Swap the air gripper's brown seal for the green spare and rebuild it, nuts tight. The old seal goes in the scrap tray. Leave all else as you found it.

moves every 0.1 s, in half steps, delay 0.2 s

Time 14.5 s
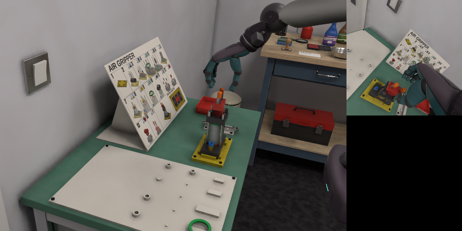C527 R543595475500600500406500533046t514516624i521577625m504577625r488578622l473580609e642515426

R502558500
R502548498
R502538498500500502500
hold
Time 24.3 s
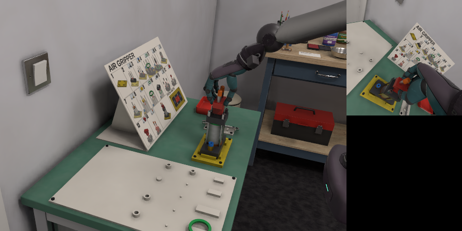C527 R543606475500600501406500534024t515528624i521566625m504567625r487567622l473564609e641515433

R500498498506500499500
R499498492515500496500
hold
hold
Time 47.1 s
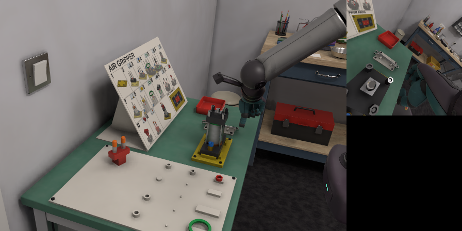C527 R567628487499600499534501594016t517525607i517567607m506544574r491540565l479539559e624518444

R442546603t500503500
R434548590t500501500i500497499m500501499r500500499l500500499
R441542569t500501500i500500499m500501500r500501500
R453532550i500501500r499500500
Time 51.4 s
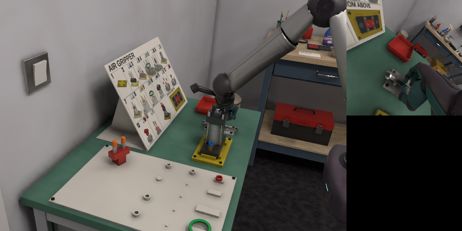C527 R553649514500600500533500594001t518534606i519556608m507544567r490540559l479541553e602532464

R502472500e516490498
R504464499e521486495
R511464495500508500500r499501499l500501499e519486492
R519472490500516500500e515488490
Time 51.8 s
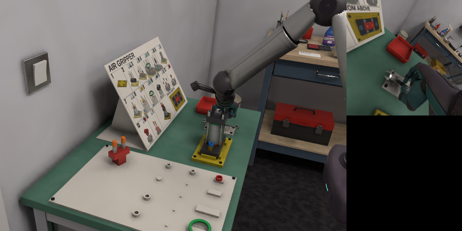C527 R553646514500600500533500594001t518534606i519556608m507544565r490541558l479541553e604531463

R530482486500526500500e509492491
R539490483500534500500
R545496480500538500500
R549498478500542500500
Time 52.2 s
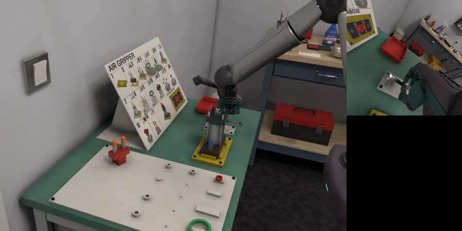C527 R557643512500600500544500590001t518534606i519556608m507544565r490542557l478542552e606529462

R549498478500542500500
R549498478500542500500
R549498478500542500500
R551500478500542498500
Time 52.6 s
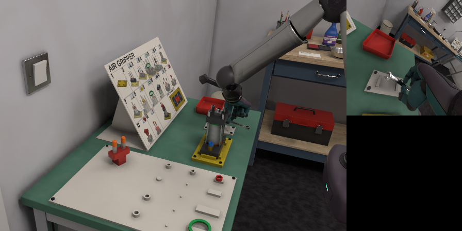C527 R564642508499600500563500578001t518534606i519556608m507544565r490542557l478542552e606528460

R549500478500542500500
R549498478500542500500
R547498478500542500500
R547500480498540500500e509498505
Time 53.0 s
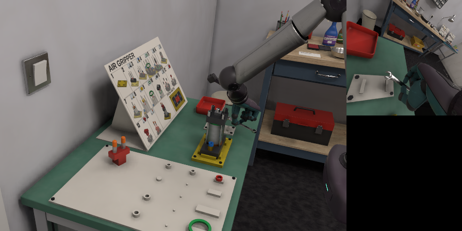C527 R572642505499600501579500561001t518534606i519556608m507544565r490542557l478542552e607527459

R540502483498536500500e507500509
R532506488500530500500
R524516489500520500500
R517526492500512498500
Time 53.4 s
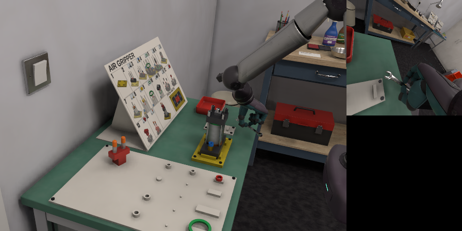C527 R578643502499600500590500543001t518534606i519556608m507544565r490542557l478542552e608527460

R513532496
R508534497
R504526499
hold
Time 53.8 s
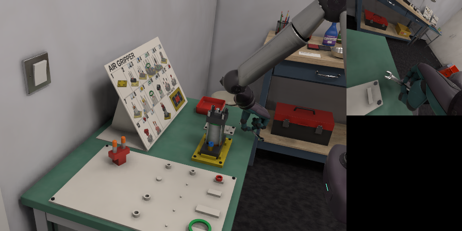C527 R581647501500600500592499539001t518534606i519556608m507544565r490542557l478542552e606528462

hold
hold
R502498500500500502500
hold
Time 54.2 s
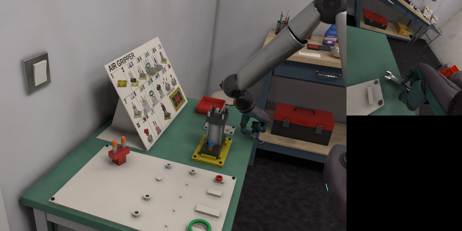C527 R581649501500600500592499539001t518534606i519556608m507544565r490542557l478542552e605529462

hold
hold
R504508501500498500500
R506516501500496500500
R506520501
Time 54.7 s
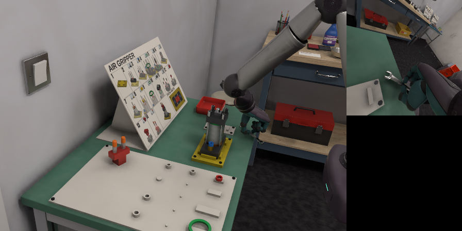C527 R581649501500600500592500539001t518534606i519556608m507544565r490542557l478542552e605529462

R504518501
hold
hold
R502502498
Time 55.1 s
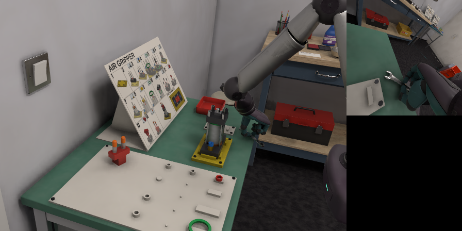C527 R581652501500600500592500540001t518534606i519556608m507544565r490542557l478542552e604530463

hold
hold
hold
Rt500502499i501498499
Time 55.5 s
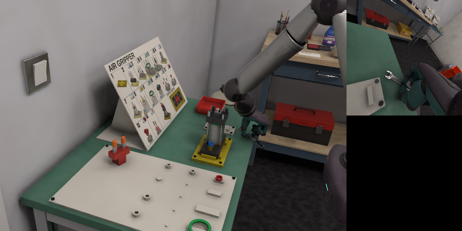C527 R581653501500600500592500540001t518534606i519556608m507544565r490542557l478542552e604530463

Rt500499500i500499500
Rt500498500i500502500
Rt500495501i499505500
Rt500494501i499509500m500500502r500500502l500499502
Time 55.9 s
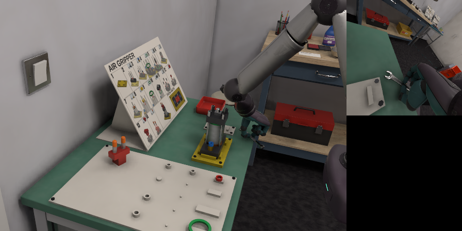C527 R581653501500600500592500540001t518534606i519556608m507544565r490542557l478542552e604530463

Rt500497500m500499506r500498503l500498503
Rm500499507r500499506l500499502
Rm500500506l501498503
Rm500501504r500500504l501498503
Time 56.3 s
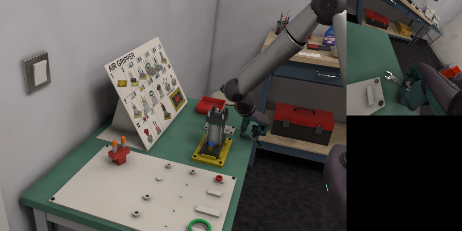C527 R581653501500600500592500540010t518528607i518564608m507543568r490540560l478540554e604530463

hold
Rr500500502l500500502
hold
Rl500500501
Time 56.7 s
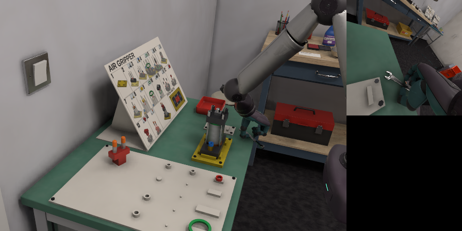C527 R581653501500600500592500540011t518529606i518565608m507544574r490540566l478538559e604530463

Rr500500501l500500502
hold
R502490500
R502476498
R507464493500494500500
R512458481500484500500
R520460468500472500500
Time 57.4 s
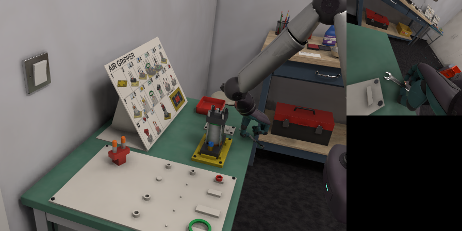C527 R581650501500600500591500541011t518529606i518565608m507544574r490540566l478539560e605529462

R525462459500464500500
R528464453500460500500
R530466451500458500500
R530466451500458500500
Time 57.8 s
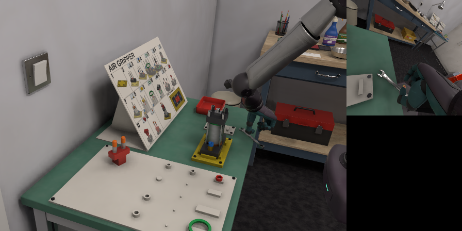C527 R585644495500600500583500556011t518529606i518565608m507544574r490540566l478539560e613523454

R528468453500460500500
R525472461500466498500
R520480468500474498500
R513486479500482500500
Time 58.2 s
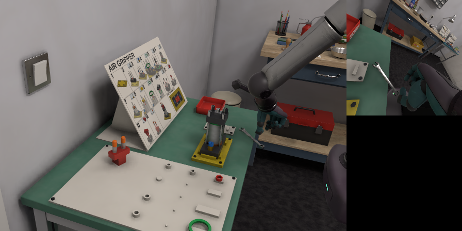C527 R589639488500600500569500573011t518529606i518565608m507544574r490540566l478539560e622518445

R507492489
hold
hold
hold
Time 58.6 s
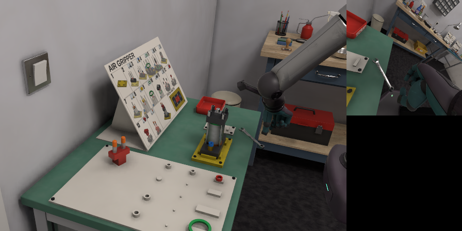C527 R590637485500600500563500578011t518529606i518565608m507544574r490540566l478539560e626517442

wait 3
Rt500500501i500501502
Rt500493509i498509511
Rt501479517i497524517
Rt500469516i498533513
Rt501470509i500527505
Rt498478501
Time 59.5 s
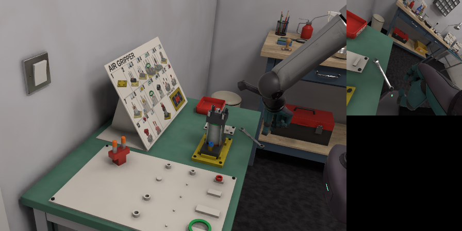C527 R590637485500600500563500578032t518516620i515581623m507544574r490540566l478539560e627517442

Rt497488498i500508498
hold
Ri500503499
hold
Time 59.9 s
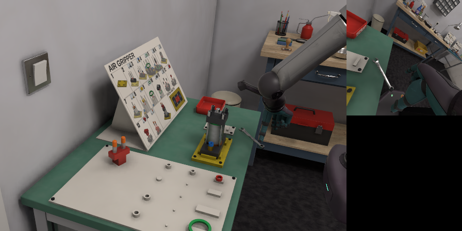C527 R590637485500600500563500578070t516489624i515604624m507544574r490540566l478539560e627517442

hold
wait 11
R504502501494498503500t500516502i500483502
R506504501487496506500t500517502i500481502
R508506501478494513500t500515501
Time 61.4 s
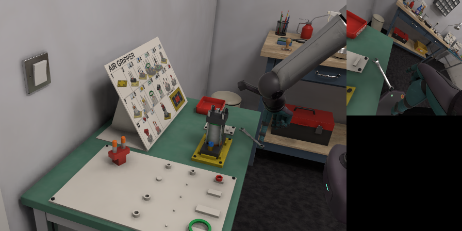C527 R590637485499600500563501578068t515490624i515602624m507544574r490540566l478539560e627517442

R510510501469494518500t500509500i500488500
R512512502463492521500t500510499i500488500
R514512504461490523500t500512500i500488500
R514512504460490525500t500511500i500488500
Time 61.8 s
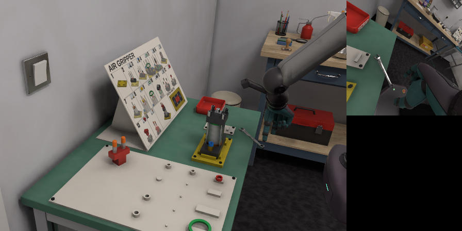C527 R591639484492598485560517578040t515508625i515581626m507544574r490540566l478539560e631516441

R512512504460490525500t500510500i500488500
R512512504460490527500t500509500i500495500
R511514505458490527500t500510500i500495500
R511514505458490527500t500502499i500495499r500500499l501501499
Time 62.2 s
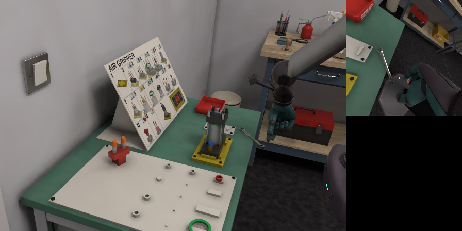C527 R593641484480591463551542575020t515521625i515568626m507544574r490540566l478539560e634516441

R511516505458490525500t500504498i501490498m500500497r500500497l501501498e507510557
R510516503458490525500t500501500i500498500m499500501r501500500l501500500
R510516503458490527500t500506499i500497499m500500499r500500499l500500499
R508518501458490527500t500501501i499505501m500500502r500500502l500500501
